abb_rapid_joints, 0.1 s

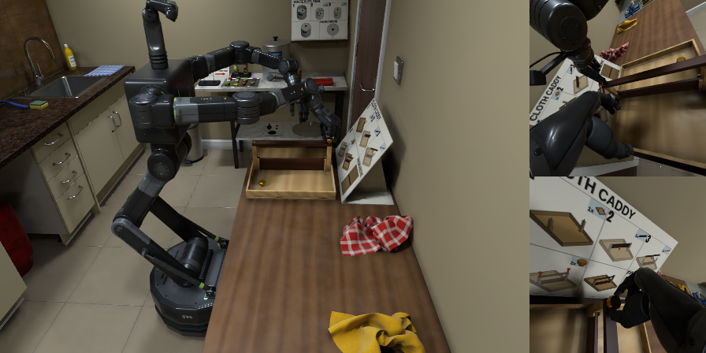R joints 87 -12 -90 40 50 -81 83, 635 57 162, 0 0 -100, 89 -45 0, 13, tips 12 27 125, 16 66 126, 7 45 69, -10 41 62, -22 40 56. L joints 96 57 -98 97 105 -51 -22, 499 215 189, 0 0 -100, -54 84 0, 69, tips 15 -5 125, 24 -89 125, 6 -89 125, -10 -41 66, -22 -39 60. Torso joints 333. Base. Camera 540 -1289 833, -11 84 -54, 99 11 -4
T_ROB_R: MoveAbsJ [87.1,-11.8,-90.0,40.0,50.4,-81.3,82.6], vmax, fine, tool0;
T_ROB_R: g_MoveTo 13.0;
T_ROB_R: Set_thumb [11.6,27.3,125.1];
T_ROB_R: Set_index [16.3,65.8,125.6];
T_ROB_R: Set_middle [6.7,44.9,69.2];
T_ROB_R: Set_ring [-9.6,41.2,62.2];
T_ROB_R: Set_little [-21.6,39.7,56.2];
T_ROB_L: MoveAbsJ [95.7,57.1,-97.9,97.3,105.4,-50.9,-22.4], vmax, fine, tool0;
T_ROB_L: g_MoveTo 69.3;
T_ROB_L: Set_thumb [15.0,-4.8,124.8];
T_ROB_L: Set_index [23.9,-89.1,125.3];
T_ROB_L: Set_middle [6.1,-89.1,125.4];
T_ROB_L: Set_ring [-9.8,-40.5,65.9];
T_ROB_L: Set_little [-21.5,-39.1,59.7];
Set_torso [333.0];
Set_base [0.0,0.0,0.0];

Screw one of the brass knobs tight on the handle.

T_ROB_R: MoveAbsJ [87.1,-12.0,-89.9,39.7,50.4,-81.3,82.4], vmax, fine, tool0;
T_ROB_R: g_MoveTo 16.0;
T_ROB_R: Set_thumb [14.7,24.3,125.0];
T_ROB_R: Set_index [14.3,69.8,125.6];
T_ROB_R: Set_middle [6.7,44.9,68.4];
T_ROB_R: Set_ring [-9.6,41.2,62.3];
T_ROB_R: Set_little [-21.5,39.7,56.2];
T_ROB_L: MoveAbsJ [95.7,57.1,-97.9,97.2,105.5,-50.9,-22.5], vmax, fine, tool0;
T_ROB_L: Set_thumb [15.1,-5.2,124.8];
T_ROB_L: Set_index [23.9,-88.8,125.3];
T_ROB_L: Set_middle [6.0,-88.6,125.4];
T_ROB_L: Set_ring [-9.8,-40.6,65.4];
T_ROB_L: Set_little [-21.3,-39.6,59.1];
